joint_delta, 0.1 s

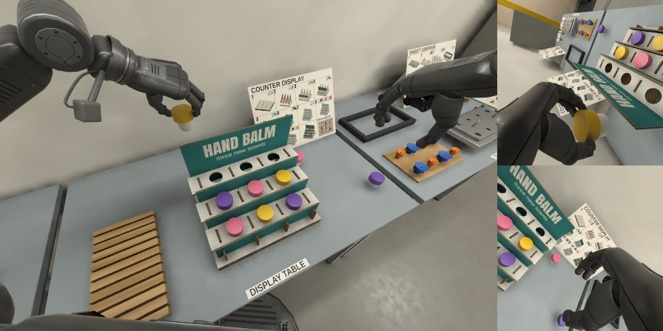R joints 101 68 -59 128 92 -91 23, 359 -250 1259, 13 -18 -98, 83 55 1, 57, tips 15 11 124, 24 82 125, 7 83 125, -10 40 66, -21 39 60. L joints 90 61 -63 117 92 -69 -26, 447 187 1220, 45 9 -89, -25 97 -3, 43, tips 15 -18 124, 24 -76 125, 6 -75 125, -10 -43 56, -22 -41 51. Torso joints 383. Base. Head 4 49. Camera 69 5 1472, 66 4 -75, 7 -100 0

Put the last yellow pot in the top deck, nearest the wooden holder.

Rt500500500i500500500m500500500r500500500l500500500 L528462502579472472615486t500488498i498507499m500507498r500500500l500500500 B500500500 E501500
